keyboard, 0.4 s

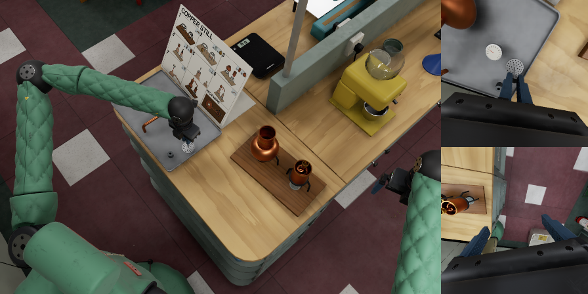R 465 950 310, 0 100 0, 88 0 -47, 110. L -144 1215 635, -1 100 -1, 79 0 -62, 11. Camera 1291, -1 90 44, 100 1 0

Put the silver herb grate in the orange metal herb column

L> r30 x11
